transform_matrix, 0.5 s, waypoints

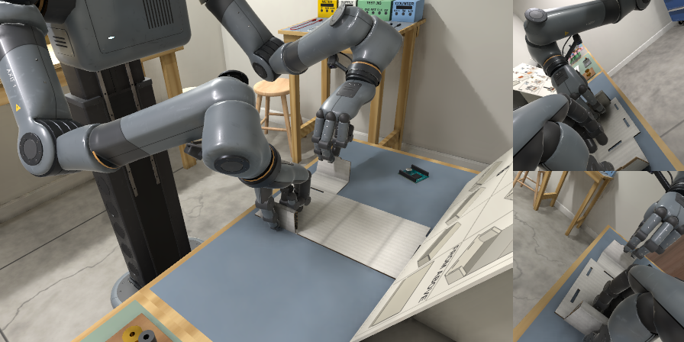R 552 -75 18, 0 1 -100, -2 100 1, 19, tips 16 27 124, 25 62 124, 6 64 124, -13 41 64. L 548 87 65, 1 -17 -98, -3 98 -17, 21, tips 17 -28 123, 25 -65 125, 6 -65 124, -13 -40 67. Base. Camera 884 -459 418, -60 61 -52, 74 66 -8
right matrix: -1.000 -0.018 0.000 0.552 -0.018 1.000 0.008 -0.075 -0.001 0.008 -1.000 0.018; gripper: 0.019; thumb: 0.016 0.027 0.124; index: 0.025 0.062 0.124; middle: 0.006 0.064 0.124; ring: -0.013 0.041 0.064
left matrix: -1.000 -0.028 0.014 0.548 -0.029 0.984 -0.173 0.087 -0.009 -0.173 -0.985 0.065; gripper: 0.021; thumb: 0.017 -0.028 0.123; index: 0.025 -0.065 0.125; middle: 0.006 -0.065 0.124; ring: -0.013 -0.040 0.067
base: 0.000 0.000 0.000

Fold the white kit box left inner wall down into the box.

right matrix: -1.000 -0.017 0.001 0.552 -0.017 1.000 -0.001 -0.075 -0.001 -0.001 -1.000 0.012; gripper: 0.018; thumb: 0.016 0.030 0.123; index: 0.025 0.065 0.125; middle: 0.006 0.065 0.124; ring: -0.013 0.041 0.065
left matrix: -1.000 -0.029 0.010 0.550 -0.030 0.985 -0.168 0.097 -0.005 -0.168 -0.986 0.059; gripper: 0.026; thumb: 0.017 -0.025 0.123; index: 0.025 -0.068 0.125; middle: 0.006 -0.068 0.124; ring: -0.013 -0.040 0.066
base: 0.000 0.000 -0.001
